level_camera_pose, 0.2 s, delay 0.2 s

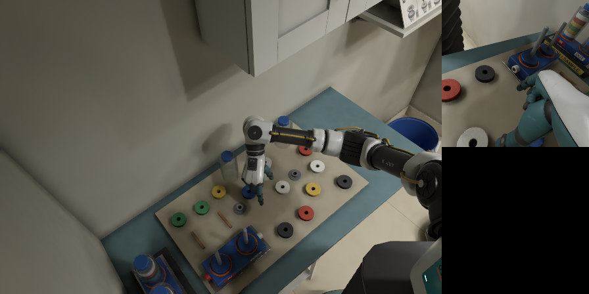R 35 1020 572, 28 95 -12, -40 0 -92, 61, tips 15 -5 124, 15 99 125, 6 43 74, -10 40 66, -21 39 59. Base. Camera 1965, -9 80 60, 99 12 0
R509755393528595488460500408061t500500500i500500500m500500500r500500500l500500500 B500500500

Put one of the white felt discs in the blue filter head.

R523762403530595494482500402061m500501499
